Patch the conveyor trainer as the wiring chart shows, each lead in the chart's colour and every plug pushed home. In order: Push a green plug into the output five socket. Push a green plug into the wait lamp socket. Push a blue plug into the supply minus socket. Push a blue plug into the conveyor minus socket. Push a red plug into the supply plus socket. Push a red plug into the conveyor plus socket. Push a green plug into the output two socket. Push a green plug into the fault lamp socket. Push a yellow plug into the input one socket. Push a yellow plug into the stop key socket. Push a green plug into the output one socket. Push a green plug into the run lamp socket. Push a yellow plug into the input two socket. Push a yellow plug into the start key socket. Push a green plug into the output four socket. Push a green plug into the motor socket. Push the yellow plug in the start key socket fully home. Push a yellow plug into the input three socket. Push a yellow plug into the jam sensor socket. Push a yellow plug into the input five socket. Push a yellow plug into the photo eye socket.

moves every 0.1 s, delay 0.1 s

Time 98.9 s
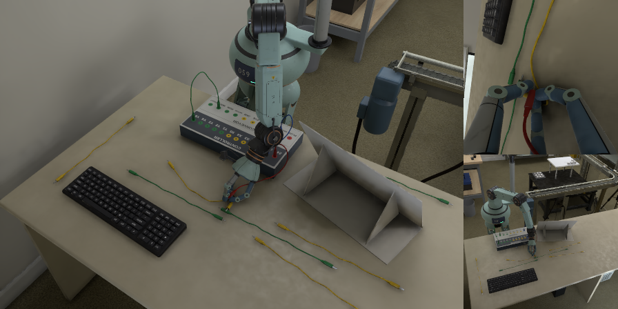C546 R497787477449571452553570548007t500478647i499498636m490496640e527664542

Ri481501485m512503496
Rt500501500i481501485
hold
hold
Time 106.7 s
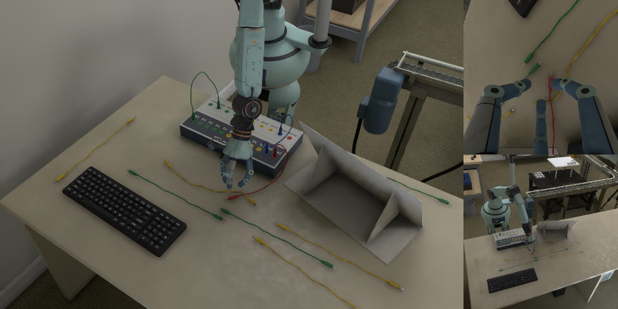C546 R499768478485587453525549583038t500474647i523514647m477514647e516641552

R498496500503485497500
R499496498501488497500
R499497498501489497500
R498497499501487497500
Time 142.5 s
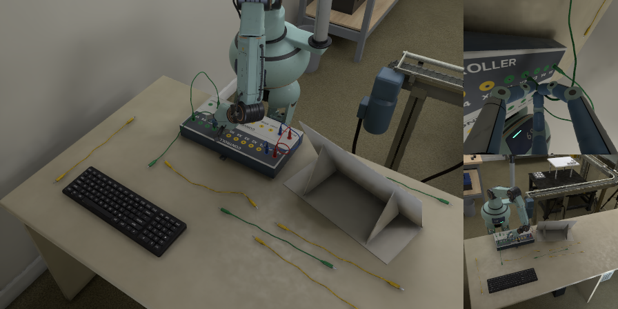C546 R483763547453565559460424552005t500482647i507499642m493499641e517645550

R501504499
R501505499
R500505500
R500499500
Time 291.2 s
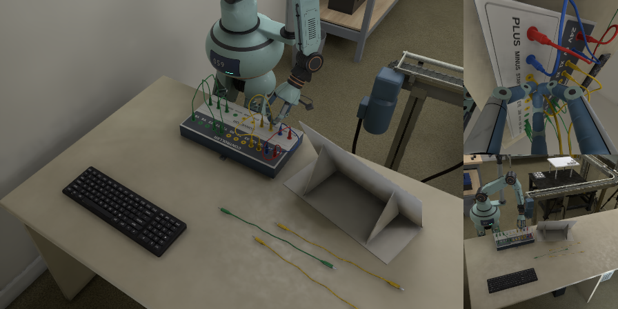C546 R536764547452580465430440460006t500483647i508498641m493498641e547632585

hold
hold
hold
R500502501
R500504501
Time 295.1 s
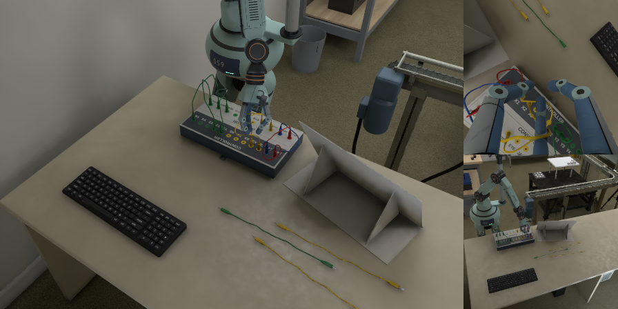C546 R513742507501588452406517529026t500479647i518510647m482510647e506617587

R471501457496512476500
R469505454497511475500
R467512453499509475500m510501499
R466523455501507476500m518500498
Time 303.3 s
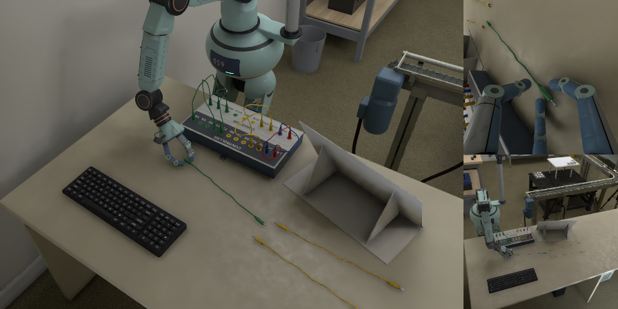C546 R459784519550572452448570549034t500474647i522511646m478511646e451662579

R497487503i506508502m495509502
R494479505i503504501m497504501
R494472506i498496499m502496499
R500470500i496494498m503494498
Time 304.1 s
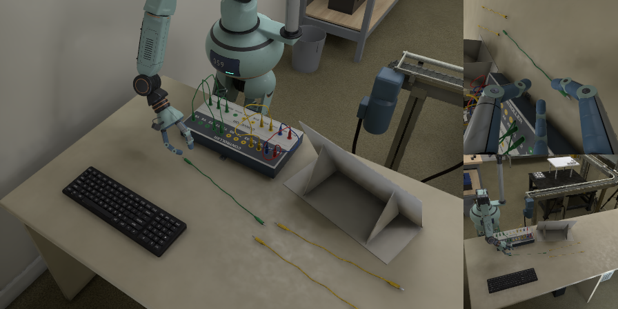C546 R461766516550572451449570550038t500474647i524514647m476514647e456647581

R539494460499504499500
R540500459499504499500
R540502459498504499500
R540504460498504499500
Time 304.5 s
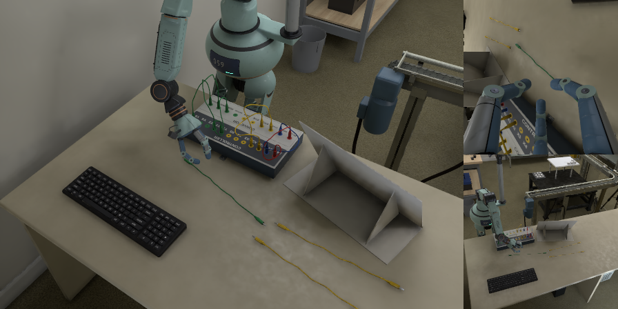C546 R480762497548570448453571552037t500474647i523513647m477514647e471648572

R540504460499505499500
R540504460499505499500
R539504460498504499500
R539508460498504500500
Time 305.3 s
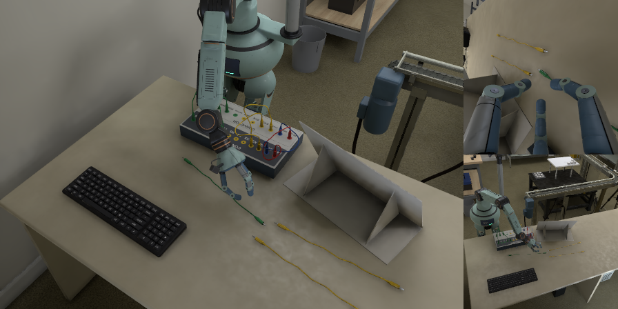C546 R511768465544568441459574554037t500474647i523513647m477514647e490663561

R502519498
R499511500
R499504500
hold
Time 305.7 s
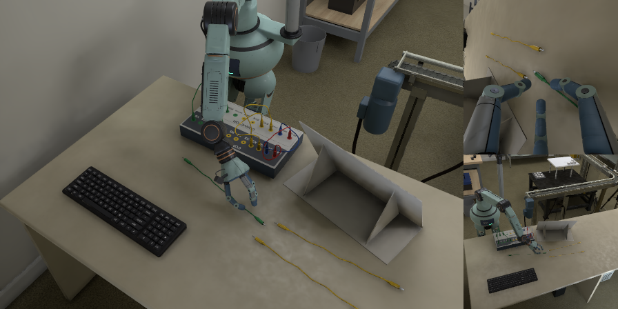C546 R512776463544567440460574554037t500474647i523513647m477514647e492671559

hold
R502503496500498499500t500506500i491495500m509494500
R505506493500495499500
R507509490500493500500t500506500i496497500m505497500
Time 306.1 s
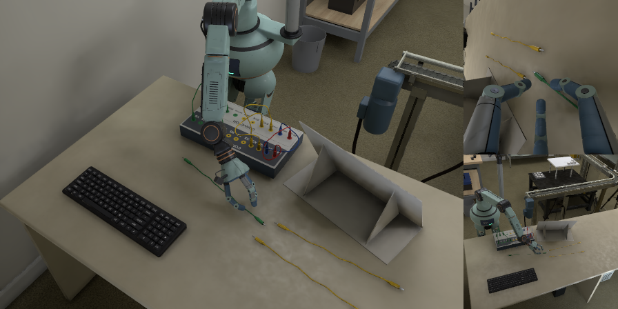C546 R513777462546567441459574553030t500476647i519511647m480511647e492675559

R509511488500493500500t500506500i496498500m504498500
R509511489500495500500t500504499i495497498m505497498
R507510492t500511495i485491492m515491492
R504509495t500501500i499500500m501500500
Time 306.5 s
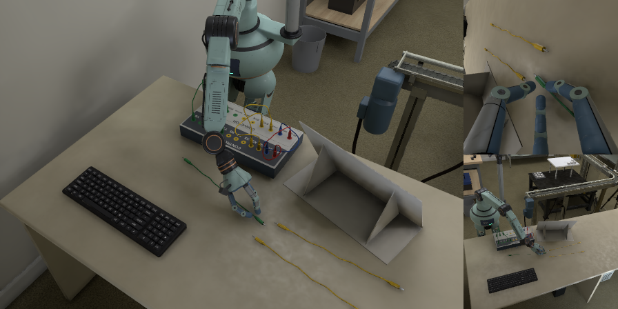C546 R516781458550567446455574550018t500483647i514508647m486508647e493684558

R502510498i503502502m497502502
R501511500
R500511500
R500513500i504503502m497503501
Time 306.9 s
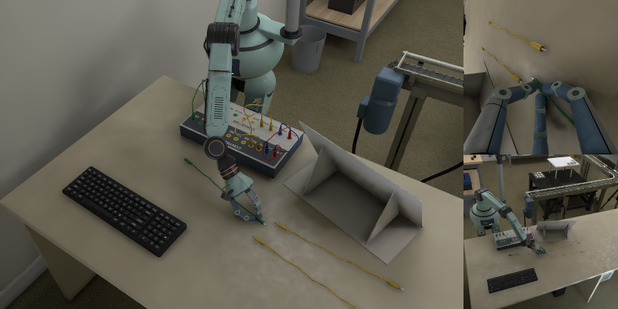C546 R517785457550567445455574549011t500484647i511505645m489505645e493689558

R501514500i505506503m497506502
Ri506508504m495508503
Ri508510506m496512505
Ri509512506m495514505
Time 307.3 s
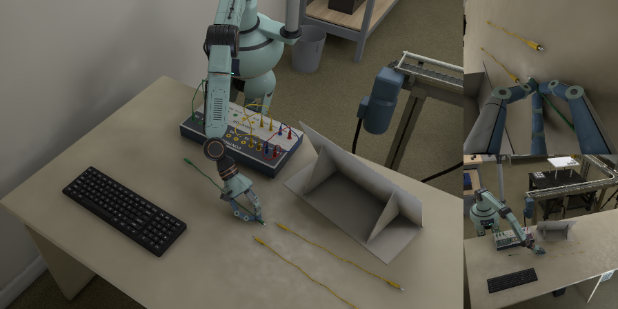C546 R517786457550567445455575549010t500483647i510499642m488499643e493691558

Rt500501500i510513507m495516506
Ri511514507m494517506
Ri491501498m512500497
Ri481495488m520496488
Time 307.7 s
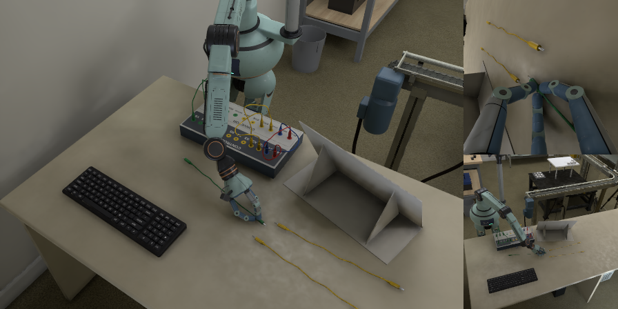C546 R517786457550567445455575549009t500484647i510500643m488500643e493691558

R502511499m519496488
hold
Rt500502499i484498489
Ri484498490
hold
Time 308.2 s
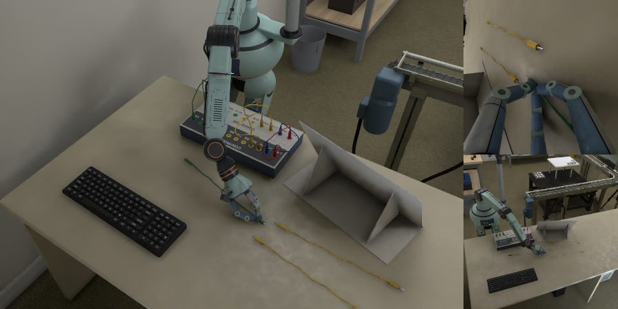C546 R517787457550567445455575549008t500482647i507497641m491496641e493691558

hold
hold
hold
R499499506
R495489514502500500500
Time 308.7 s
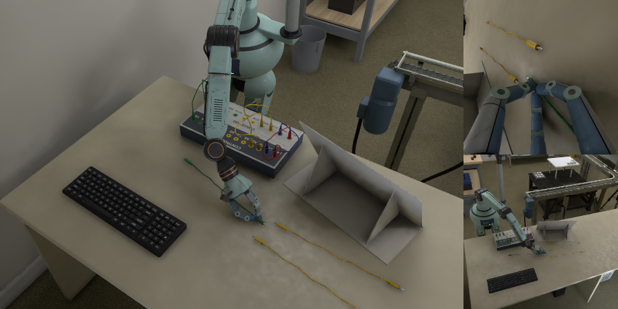C546 R517787457550567445455574549008t500481647i507496640m491496641e493691558

R487475525506500499500
R481466535511499498500
R477467542516499497500
R475473546519498498500
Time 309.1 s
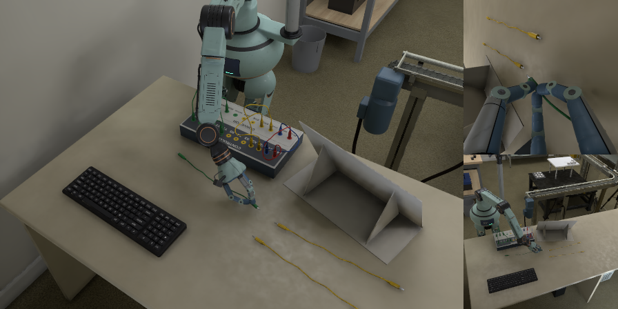C546 R511776470552571453456570557007t500482647i507497641m492497641e489674559

R475477547521498500500i484497489
R475478548523498502500
R475478549525498505500
R475480549525498508500
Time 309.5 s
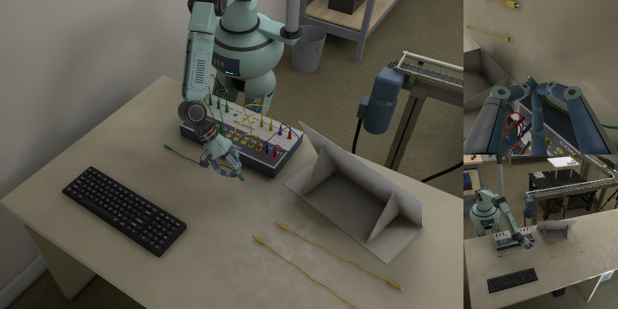C546 R499766493550584481454545577007t500482647i507497641m492497641e482653566

R476481548525499512500
R476481547525499515500
R478482543524499518500
R479483542522499520500
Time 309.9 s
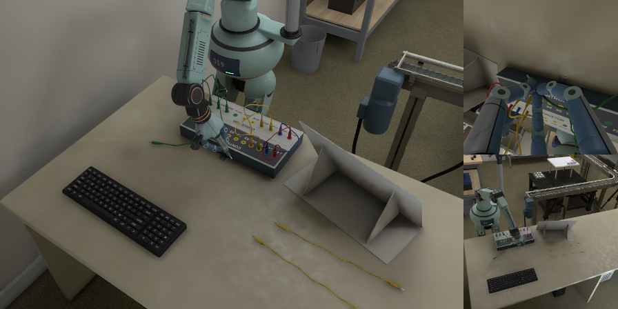C546 R489759512536593508449513585007t500482647i507497641m492497641e482645569

R480483542521500521500
R481484541520500522500
R481485541518499524500
R480487543517499524500
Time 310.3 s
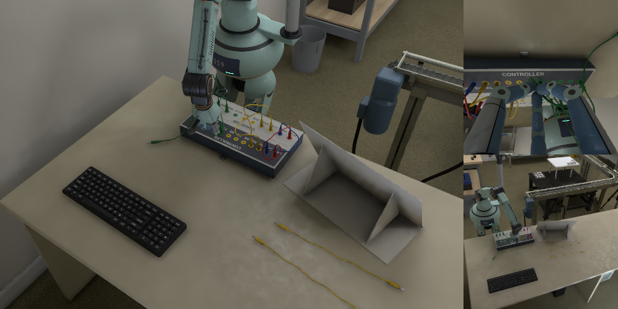C546 R480752530507594535452472583007t500482647i507497641m492497641e487638572

R480492546518499524500
R481500547518498522500
R487514538516497518500
R494525525512496512500
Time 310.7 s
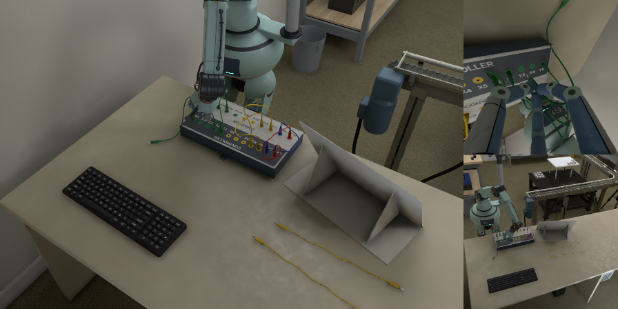C546 R471750550477580556465440572007t500482647i507497641m492497641e492636572

R499525514508497506500
R500519508504499503500
R500510504
hold
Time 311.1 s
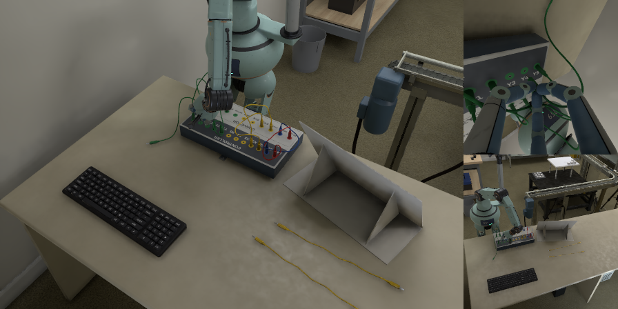C546 R470760556469572563469430565007t500482647i507497641m492497641e493645567

hold
hold
hold
hold
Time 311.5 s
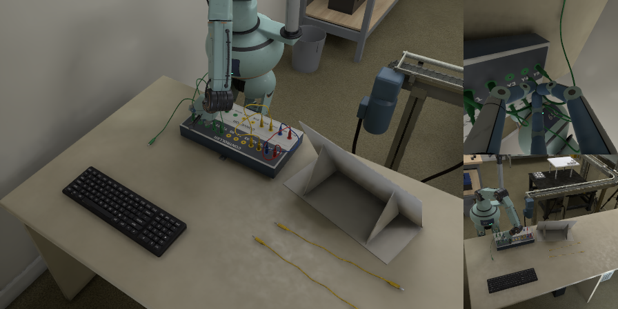C546 R470760556469572563469430565007t500482647i507497641m492497641e493645567

hold
hold
hold
hold
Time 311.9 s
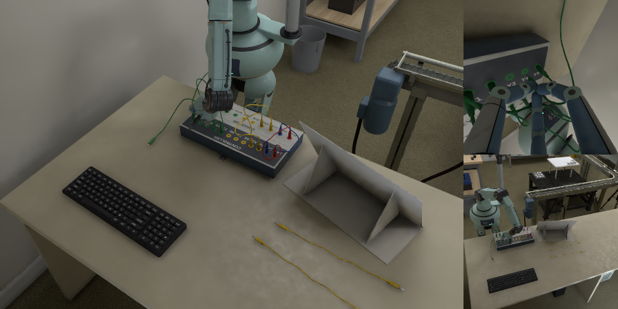C546 R470760556469572562469430565007t500482647i507497641m492497641e493645567

R500501501
R500502501499500500500
R499503502498500500500
R498503503497500499500
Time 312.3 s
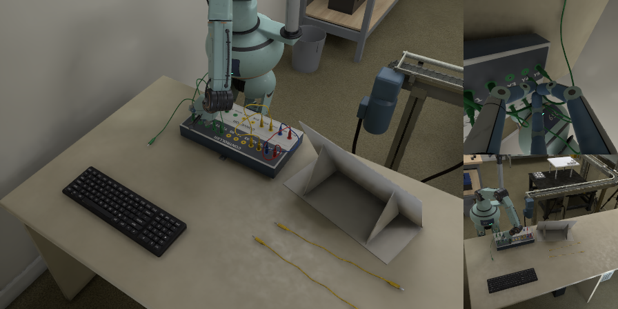C546 R470760556469572562469431565007t500482647i507497641m492497641e493645567

R499504502497500499500
R499504501498500500500
R500503500
R500503500
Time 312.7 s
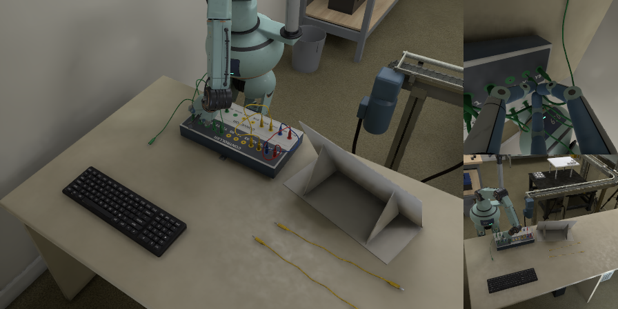C546 R470762557470575559468433568007t500482647i507497641m492497641e493644567

R500503500
R500504500
R500504500
R500504500
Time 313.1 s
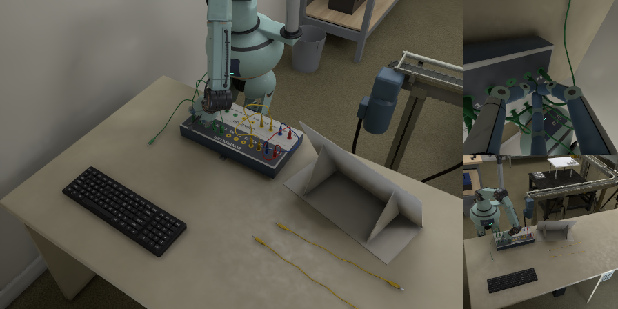C546 R470763557470575559468433568007t500482647i507498641m492497641e493645567

R500504500
R501505500
R500499500
hold
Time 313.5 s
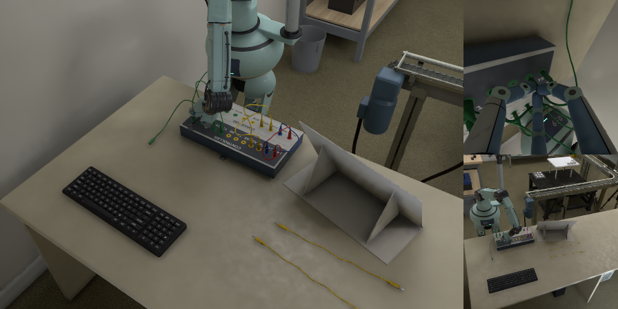C546 R470764556470575559468433568006t500483647i507498641m492498641e493646567

hold
R500500500
hold
hold
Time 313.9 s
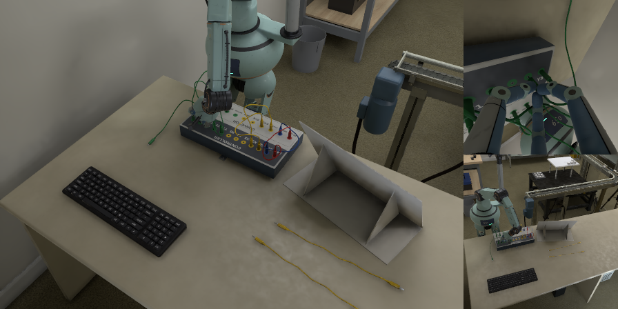C546 R470764556470575559468433568006t500483647i507498641m492498641e493646567

hold
R500502501
R500505501
R500506500
R500506500
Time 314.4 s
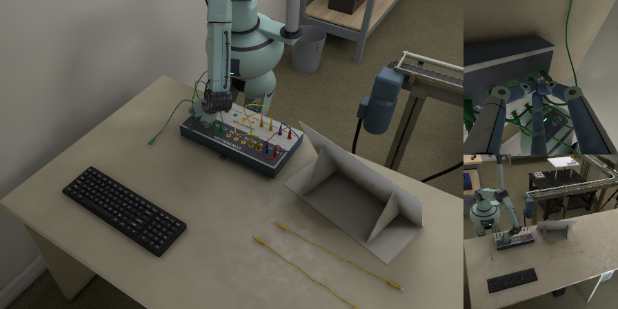C546 R470765557470575559468433568006t500483647i507498641m492498641e493646566

R500508500
R500509500
R500510500
R500508500
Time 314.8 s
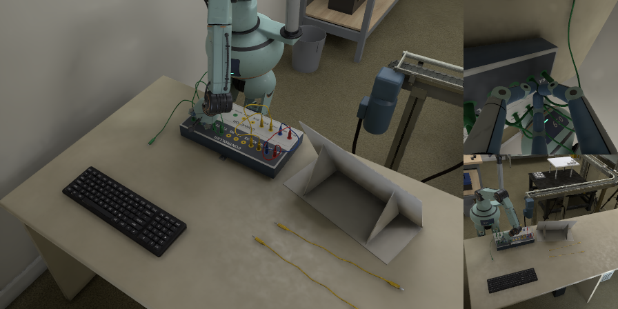C546 R470766556470574559469433567005t500484646i507500641m492500641e493648566

hold
hold
R499504501i491498496m508499497
R499501501i508508506m493508506
Ri509510507m492510507
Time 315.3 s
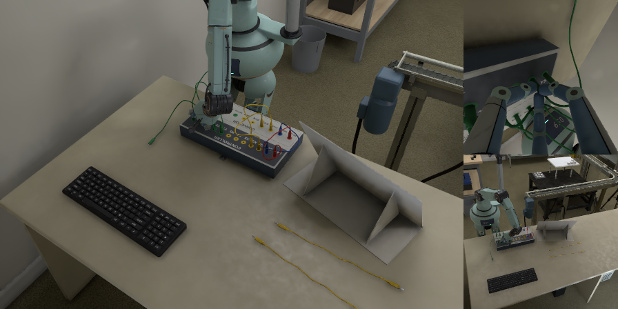C546 R470767556470574559469433567005t500484646i508501641m492501641e493648566

R499500501i510511507m491511507
R500497500i505505503m493508504
R501495499i500499500
R502492497i498497498m498502500
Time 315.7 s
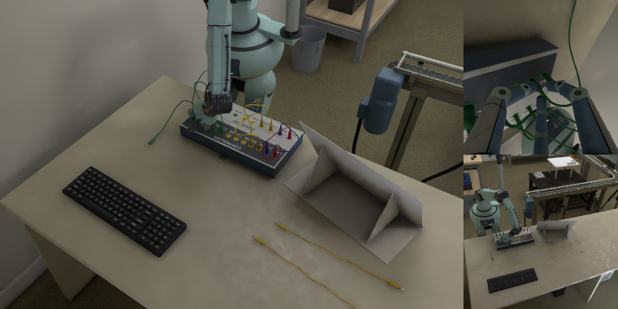C546 R470766556470575559468433568022t500484646i517511648m483512649e493647566

R503489494i497497498m499500500
R506483489m502498499
R506478487m503496498
R499473492497502498500m504496498
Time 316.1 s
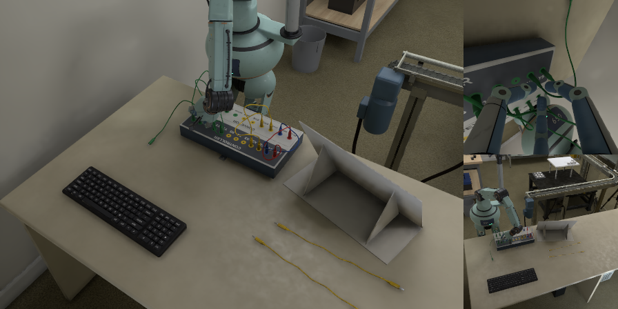C546 R471761553470575559468434568020t500484646i514508647m482513649e494645567

R489470498493504496500
R478468503486507494500
R470469505480510492500
R466477506477511491500
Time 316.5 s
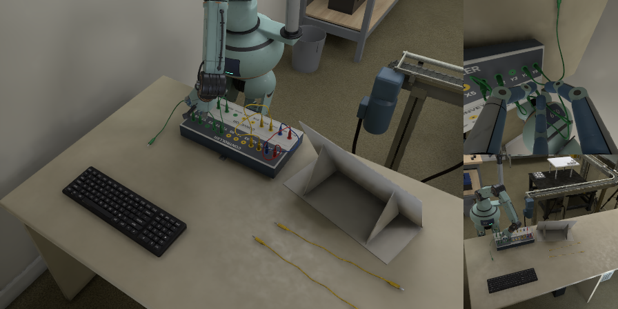C546 R467749552477583551469444577017t500484646i514508646m486509647e490632575

R465487505476511492500
R465493505475511493500
R467497506475511494500
R469501507475511495500
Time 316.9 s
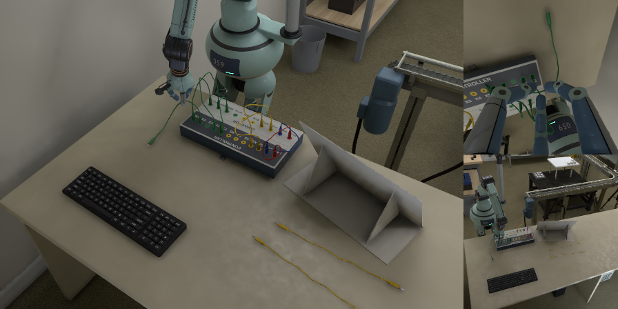C546 R451742553496599517480483597016t500484646i514508646m486509647e477615596

R471504506477511497500
R476507505480509498500
R483508504484507499500
R488508503488506500500
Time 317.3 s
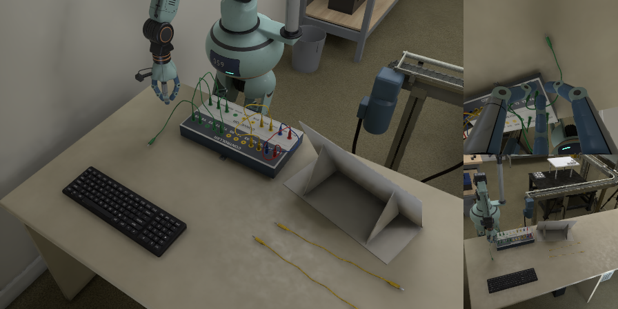C546 R440744555501599485494515599016t500484646i514508646m486509647e470612604

R491507502490505500500
R493507502492503500500
R495506501493503500500
R496506501494503500500
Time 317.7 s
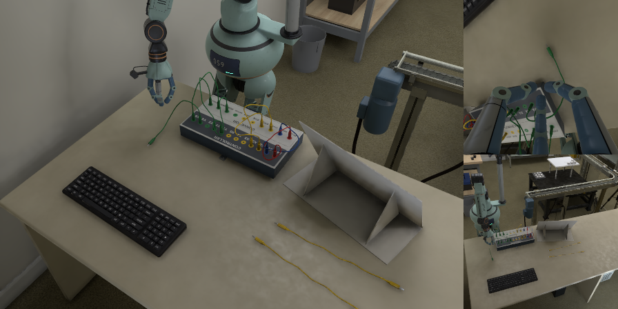C546 R437747556500596472500528596016t500484646i514508646m486509647e467613605

R496506501494502500500
R496506501494502500500
R496506501494503500500
R496507501494503501500
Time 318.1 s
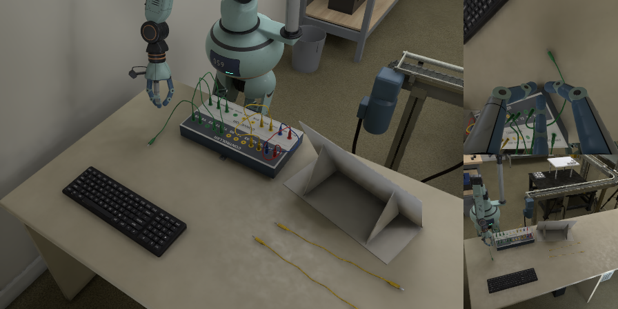C546 R435750556498593464504536593016t500484646i514508646m486509647e464614606

R496508501493503501500
R497509501493503500500
R496511502492504501500
R495514502489505502500
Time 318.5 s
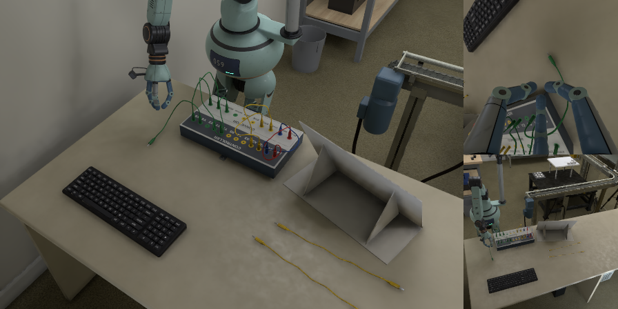C546 R433754556496589454509546588016t500484646i514508646m486509647e459618605

R495519502487506502500
R494526502484507503500
R494531503483508504500
R493533504485507504500
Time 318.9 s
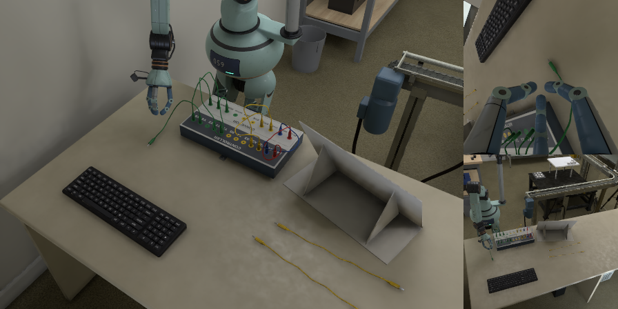C546 R431763556488577437515564576016t500484646i514508646m486509647e447632601

R494531503488506503500
R496526502
R498519501497501501500
R499510500499500500500
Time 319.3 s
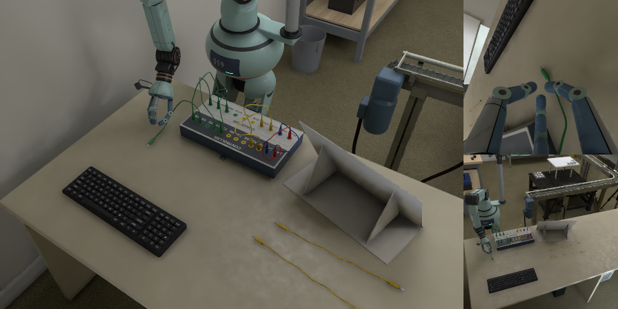C546 R428774557481568429517574565016t500484646i514508646m486509647e439645598

hold
hold
R500503496500501500500
R499507492500503500500
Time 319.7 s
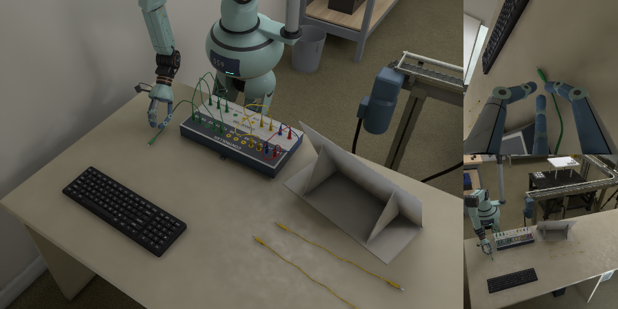C546 R428776557481567428517574565016t500484646i514508646m486509647e438648598

R497510489500504500500
R496511487500504501500
R497511487500503501500
R497510489
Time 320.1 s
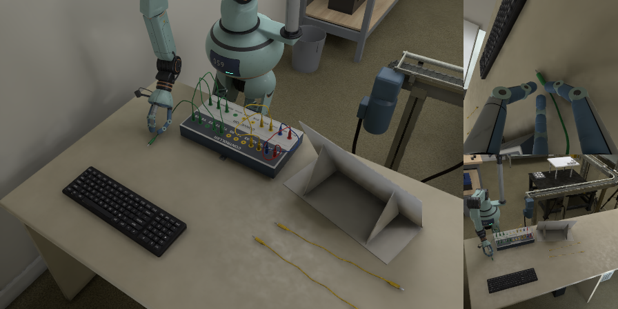C546 R426781552477567429520574564016t500484646i514508646m486509647e440653592

R498509493
R499510498
R500511501
R500511501
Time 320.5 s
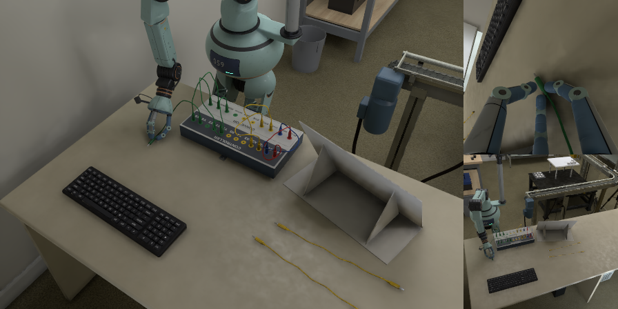C546 R426784550476567429521574564016t500484646i514508646m486507646e440656591

R500512500i501503501
R499512499m499506502
R499511498i501510503m497508503
Ri502513505m497511504
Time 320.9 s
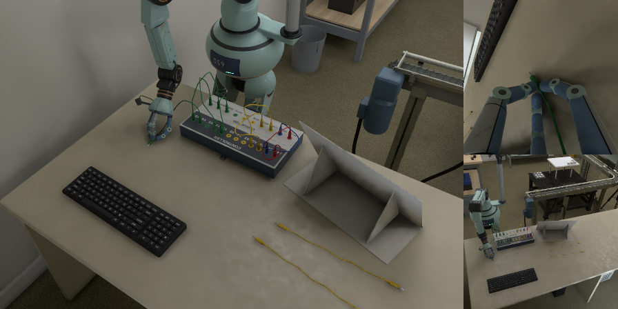C546 R426787550476566429520575563012t500484646i513499643m487498643e439659591

Ri503515506m497513505
R500508497501500499500t500501500i504517506m497515506
Ri504519506m496517506
Ri486501496m514502496
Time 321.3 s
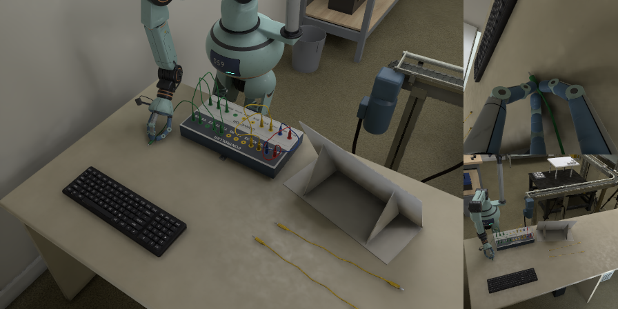C546 R426787551476566429520575563013t500483647i512498643m486498643e439659591

Ri480497488m521498488
hold
Rm517499490
Ri484499490m517499490
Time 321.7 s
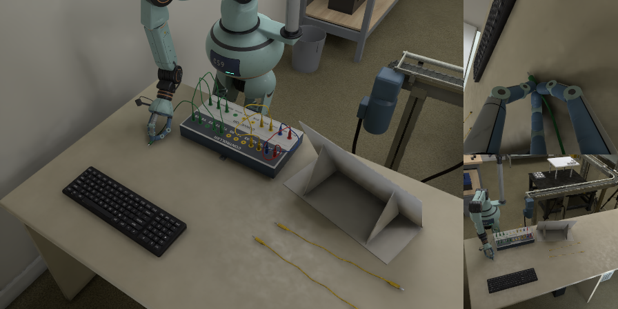C546 R426787550476566429521575563008t500482647i508497641m492496641e439660590

Rm517499489
Rm518499489
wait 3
R503493499
R508478499502499499500
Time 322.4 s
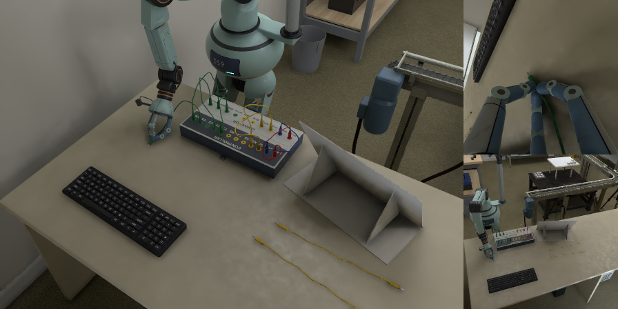C546 R426787550476566429521575563007t500482647i508497641m493496640e440659590

R514459498507496500500
R520449498512493500500
R527447495515491501500
R533452492518489502500
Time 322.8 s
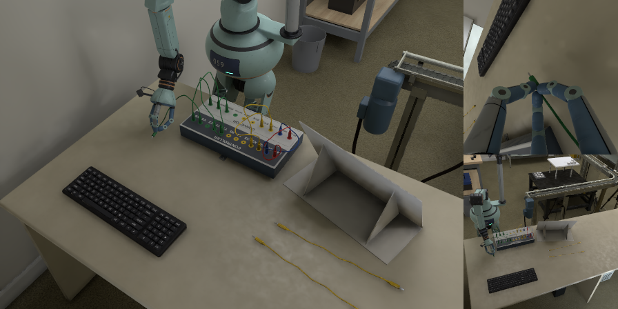C546 R431772550479573434517569571006t500483647i508498641m493497641e448641592

R537456489519487503500
R539460487520487504500t500501500
R538465487520487504500
R538468487519488504500
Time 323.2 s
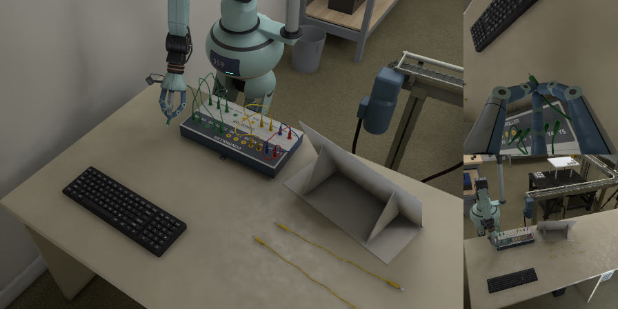C546 R447754546485587453500547588006t500483647i508498641m493497641e470617597

R536470488519489505500
R537472490520490506500
R540475494521490507500
R541478499522490507500
